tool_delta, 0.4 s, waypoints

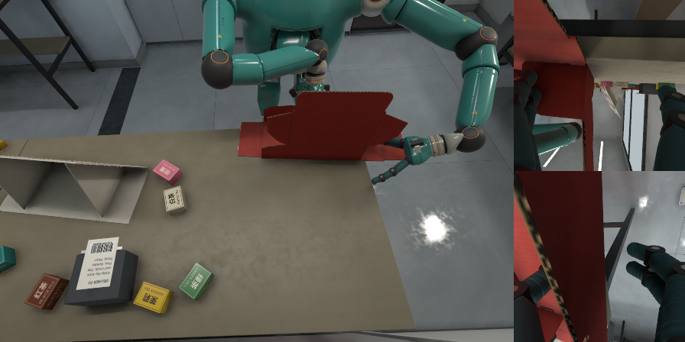R 177 687 606, 9 94 -33, 5 32 94, 61, tips 0 -40 145, 12 37 147, -12 38 147. L 329 654 426, -89 45 5, -6 0 -100, 126, tips 0 75 146, 12 -74 146, -12 -74 147. Base. Camera 1491, -3 86 51, 100 4 0

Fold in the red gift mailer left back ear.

R501501504498500500498t500503501i500500500m500500500 L483504534500499500500t500500500i500501500m500498499 B500500500
